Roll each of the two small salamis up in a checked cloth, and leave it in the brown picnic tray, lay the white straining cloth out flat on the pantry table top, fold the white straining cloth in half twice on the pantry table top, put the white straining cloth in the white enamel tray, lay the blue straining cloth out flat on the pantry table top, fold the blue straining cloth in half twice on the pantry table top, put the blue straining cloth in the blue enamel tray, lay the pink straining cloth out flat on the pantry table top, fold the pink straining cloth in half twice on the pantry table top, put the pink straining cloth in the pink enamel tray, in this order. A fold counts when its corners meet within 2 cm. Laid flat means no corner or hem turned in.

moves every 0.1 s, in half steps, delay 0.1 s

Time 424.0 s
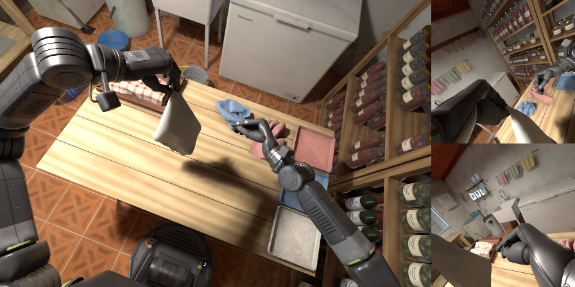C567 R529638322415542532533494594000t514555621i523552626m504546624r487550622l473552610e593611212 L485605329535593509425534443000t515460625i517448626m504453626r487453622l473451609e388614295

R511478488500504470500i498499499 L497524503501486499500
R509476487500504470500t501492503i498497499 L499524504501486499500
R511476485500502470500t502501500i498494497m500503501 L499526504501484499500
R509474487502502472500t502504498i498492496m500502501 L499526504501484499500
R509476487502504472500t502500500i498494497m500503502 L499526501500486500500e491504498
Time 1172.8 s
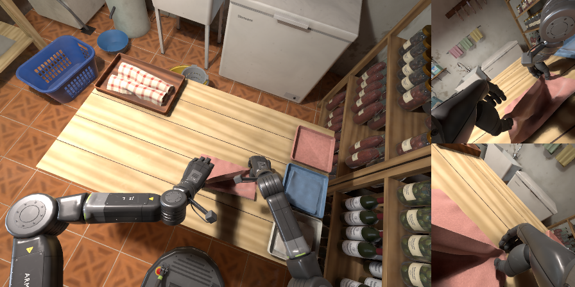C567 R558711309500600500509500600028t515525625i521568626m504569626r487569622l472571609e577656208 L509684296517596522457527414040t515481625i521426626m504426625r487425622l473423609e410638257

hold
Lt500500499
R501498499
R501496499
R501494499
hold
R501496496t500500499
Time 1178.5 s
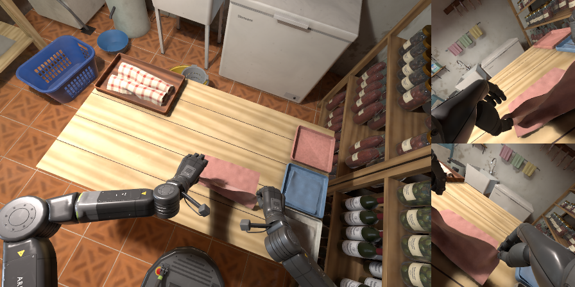C567 R557688279493597523525480595000t513542624i519551626m503547625r487548621l472549609e605656183 L503685300515597519457524413040t515481625i521426626m504426625r487425622l473423609e407637256

R511520535478500507500 L514524532489506506500
R511520535478500507500 L513524531489506506500
R513520533479500508500 L511524529489506506500
R513520533480500506500 L511524529489506506500
R511522532482500505500 L513526531489508506500
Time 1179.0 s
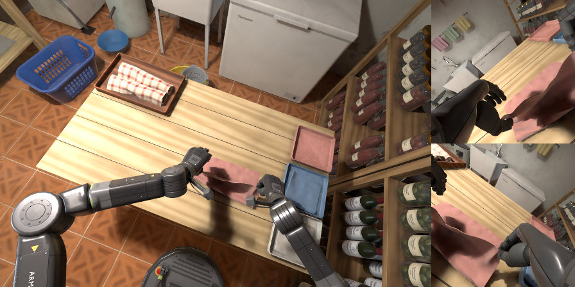C567 R560694287487599503525501597000t513543624i519551626m503548625r487548621l472549609e599654192 L506692308511599508451512414040t515481625i521426626m504426625r487425622l473423609e414637258

R508522529483500504500 L513526531490508507500e537500507
R508524527485500505500 L510526528493508507500e541502508
R508526527487500505500 L511526526493510507500
R510526528489500503500 L511528526493510507500
R508526527489500503500 L511530526495510506500
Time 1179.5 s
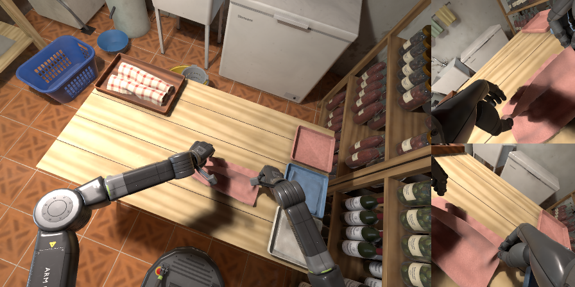C567 R562701295482598488524517596000t513543624i519551626m503548625r487548621l472549609e589653201 L509700316504600499444501417040t515481625i521426626m504426625r487425622l473423609e423638260

R508524527489502503500 L511528526495512506500
R508524527490502502500 L511528524497514506500
R505518521494500500500 L509522517499512504500
R503510511497500500500 L506514508500510503500
R503502503 L503504503
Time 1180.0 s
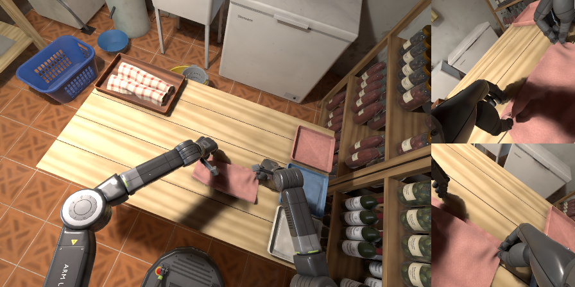C567 R564708302479595478524526593000t513543624i519552626m503548625r487548621l472549609e577652210 L512708322498600494435495424040t515481625i521426626m504426625r487425622l473423609e434643261

R501500499500500500500
hold
L500498497
hold
hold
R501496496 L499496499
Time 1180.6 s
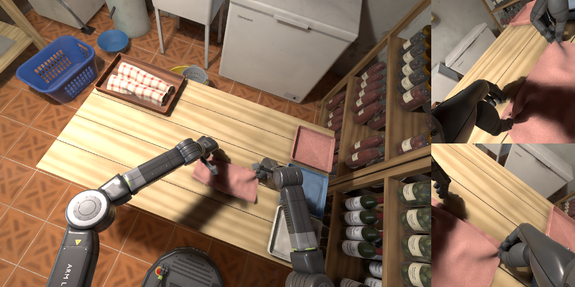C567 R565708303479595478524527593000t513543624i519552626m503548625r487548621l472549609e575651211 L512709323498600494434494425040t515481625i521426626m504426625r487425622l473423609e435644260

L494496500500502500500
R504496496 L490496502
R504498496 L487498505500504500500
R506498497 L487498505
R504498496 L487498505501504501500
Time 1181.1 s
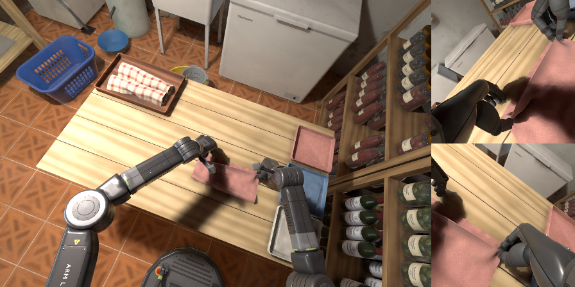C567 R565708302479595478524527593000t513543624i519552626m503548625r487548621l472549609e575651211 L510709324498600494432494427040t516480625i521426626m504426625r487425622l473423609e435644260

R504496496 L489498503
Lt497502500
R504498496 L494498500
Lt495503500
Lt495504499
Lt494504499
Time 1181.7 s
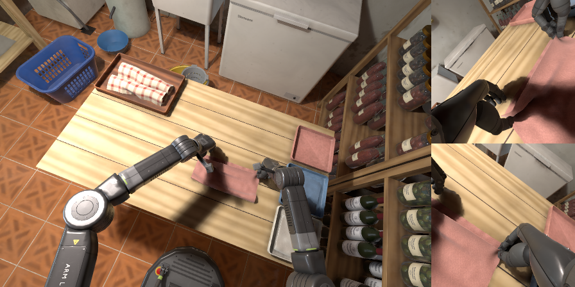C567 R566708302479595478524527593000t513543624i519552626m503548625r487548621l472549609e575651211 L509709325497600495431494427038t518478624i521426626m504426625r487425622l473423609e434645260

hold
Lt494505500
L497498497t494505500
R503498497 L501498496499504501500t493505501
R500500500 L505498494499508501500t493505501
R499500501 L511498494500510500500
R499500501 L511498494500510500500
hold
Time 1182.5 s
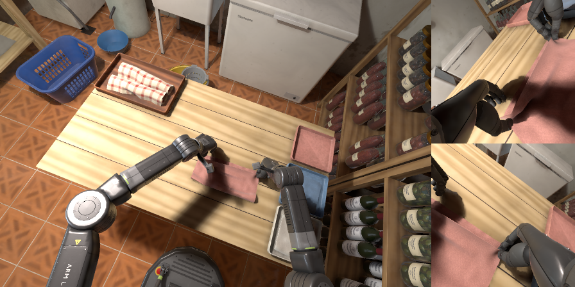C567 R565709303479595478524527593000t513543624i519552626m503548625r487548621l472549609e574651212 L511709324497600494429494430041t513482625i521426626m504426625r487425622l473423609e436645260

L501498496500504500500
Lt499502500
L500498497
Lt500502500
Rt504519491i501485494m501496497r500501501l500502500 Lt500501500
R500496497503500500500t503506497i502496498m501505499r500508501l499508501 Lt501501500
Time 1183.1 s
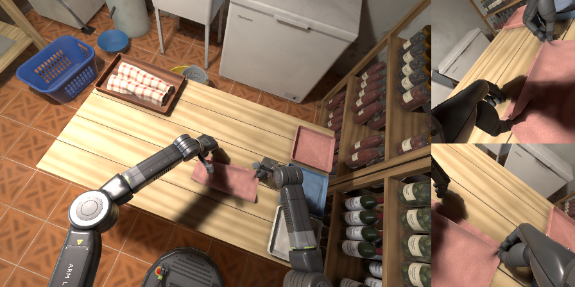C567 R565709303479595478524527593000t513543624i519552626m503548625r487548621l472549609e573651212 L511709324497600494426494433042t512482625i521426626m504426625r487425622l473423609e437646260

R498496496504500498500t501490500i501511501m500516501r499518502l499516501
R500498494504500498500t500484500i498516500m500514500r500514500l500517500 Lt501500500
R500498494504500498500t501482501i498518500m500515500r501508499
Rt500489501i499508499m500507500r501505499l501506499 Lt501498500
Rt500497500i500501499
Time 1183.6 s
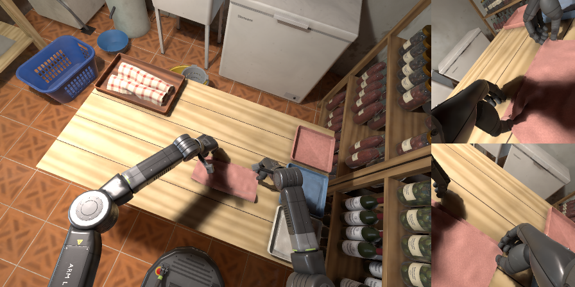C567 R565709303481596481524524594019t515530624i521565626m504563625r487563622l472567610e576652211 L511709324497600494426494433042t514483625i521426626m504426625r487425622l473423609e436646260

hold
Rt500501500m500499500
hold
hold
R500496500507500495500
R501496501514502491500
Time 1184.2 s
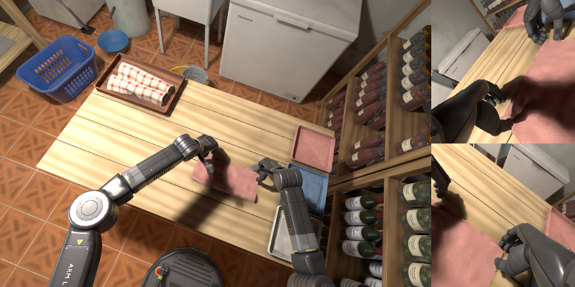C567 R565709303481596481525523594024t515527624i521567625m504566625r488567622l473569609e576652210 L511709324497600494426494433040t514481625i521426626m504426625r487425622l473423609e436646260

R504496501521502486500
R504494501525502482500e534506477
R503498506528500482500
R505502510526500483500
R506510511521498489500
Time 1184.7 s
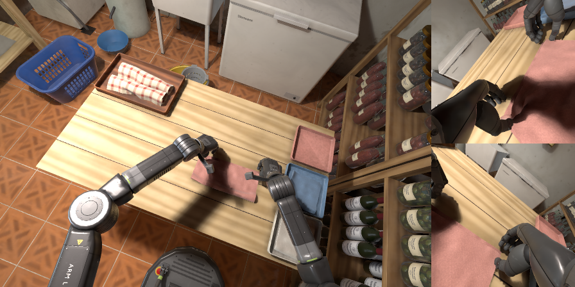C567 R567708306494600501527500596024t515527624i521566625m504566625r488567622l473569609e583654205 L512709324497600494426494433040t514481625i521426626m504426625r487425622l473423609e437646260

R506510511514498491500
R505496507
R499480501
R490476496500498500500
R478484491500494500500
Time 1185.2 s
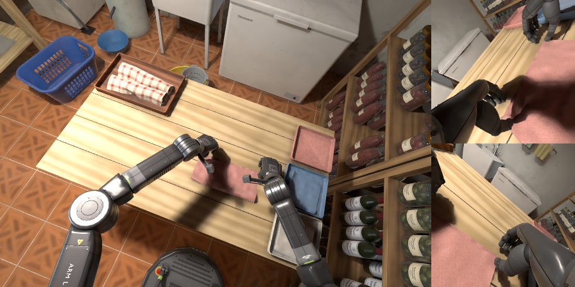C567 R568709308500600509526491596024t515527624i521566625m504566625r488567622l473569609e584656204 L512709324497600494426494433040t514481625i521426626m504426625r487425622l473423609e437646260

R470488488499492499500
R468490487499492499500
R467492489499492499500
R467492489499492499500
R467492489497492500500
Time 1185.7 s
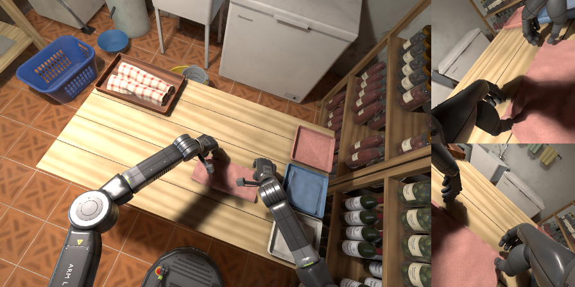C567 R560706306500600508519492598024t515527624i521566625m504566625r488567622l473569609e585656204 L511709324497600494426494433040t514481625i521426626m504426625r487425622l473423609e437646260

R468492487497492500500
R468492487499492499500
R468492487499492499500
R470492488499492499500e497492506
R470494488499492499500
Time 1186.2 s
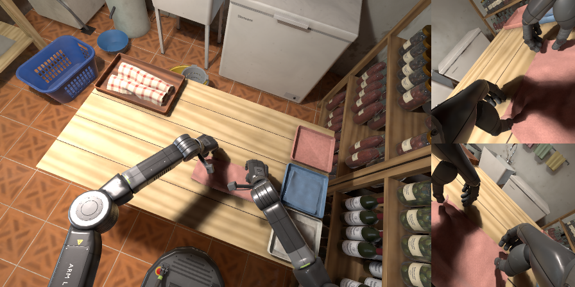C567 R552705303500600506512494599024t515527624i521566625m504566625r488567622l473569609e584656204 L511709324497600494426494433040t514481625i521426626m504426625r487425622l473423609e437646260

R471500493499492499500
R470506494497490500500
R472512498497490500500
R470514500497492500500
R476518500497494500500
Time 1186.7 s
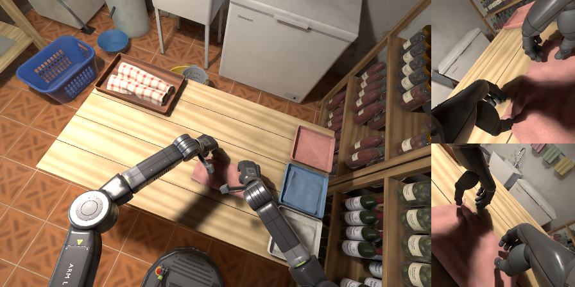C567 R545706303501600504504495600024t515527624i521566625m504566625r488567622l473569609e583655206 L511709324497600494426494433040t514481625i521426626m504426625r487425622l473423609e436646260

R486520498500496500500
R494520497
R499514499
hold
hold
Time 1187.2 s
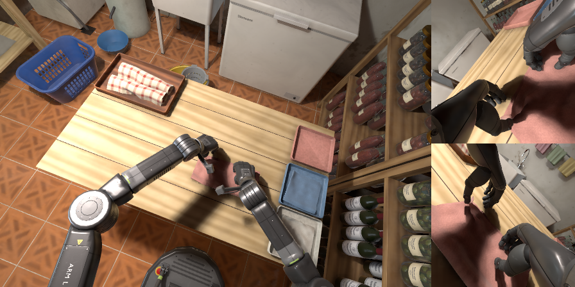C567 R542711303500600504502496600024t515527624i521566625m504566625r488567622l473569609e580658207 L511709324497600494426494433040t514481625i521426626m504426625r487425622l473423609e436646260

hold
R501500496 L500496497500504500500
R501502496 L501496496503510500500
R500504497 L501494493503514500500
R501508499 L501494493503518500500
R500510497 L503494494500520500500
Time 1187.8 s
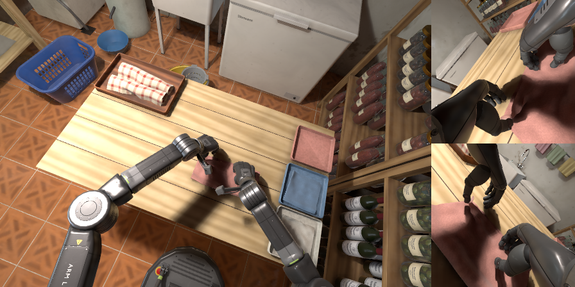C567 R542711303500600504502496600024t515527624i521566625m504566625r488567622l473569609e580658207 L512708323496600496422495438040t514481625i521426626m504426625r487425622l473423609e436646260

R500512497 L503496494500520500500
R501514499 L503496494500520500500
R503516497 L503496494501518499500e506498500
R503518497 L504496496501514499500
L503496497501510501500
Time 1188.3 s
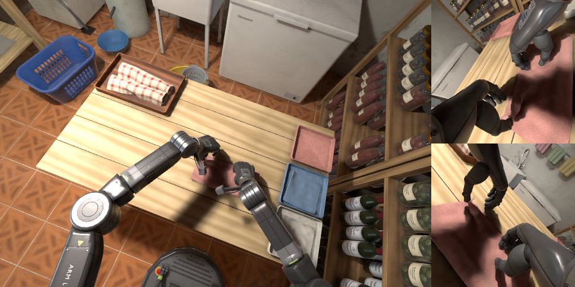C567 R542711303500600504502496600024t514527624i521566625m504566625r488567622l473569609e579658207 L512708322496600497412495453040t514481625i521426626m504426625r487425622l473423609e437647260

R503520497t501501500
R503520497500500500500
hold
Rt501502500i500499500m500499500r500496500l500496500
Rt501507499i500497499m500498499r500495500l500495500
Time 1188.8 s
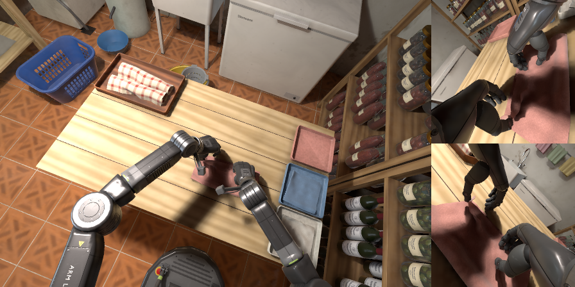C567 R542711303500600504502496600024t514527624i521566625m504566625r488567622l473569609e579658207 L512707322496600497411495455040t514481625i521426626m504426625r487425622l473423609e438647260

Rt501510498i499495499l500495500
Rm500498499
Rt501506499i500498500r500499500 L501498501
Rt501501500r500499500l500499500
Rt501498501i500501501m500500501r500498500 L500498500
